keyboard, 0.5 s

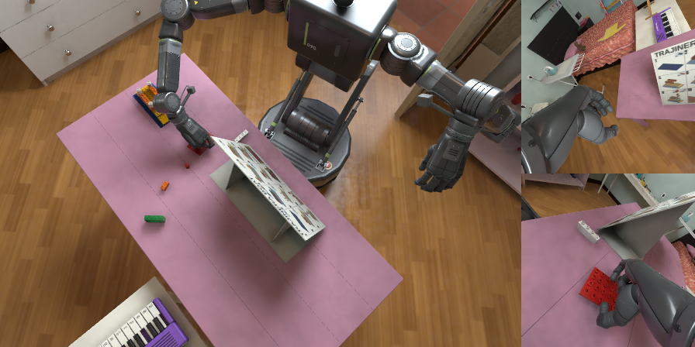R -196 1214 604, 0 100 0, 82 0 -58, 30, tips 16 16 108, 16 78 108, 6 45 63, -10 41 56, -22 41 51. L 428 815 322, 0 100 0, 32 0 95, 26, tips 15 -26 124, 21 -67 126, 4 -67 125, -12 -68 122, -28 -70 109. Base. Camera 1223, 2 93 37, 100 -3 0

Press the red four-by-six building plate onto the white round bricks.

R> r29 x15 ring 0 2 -1 little 0 1 0
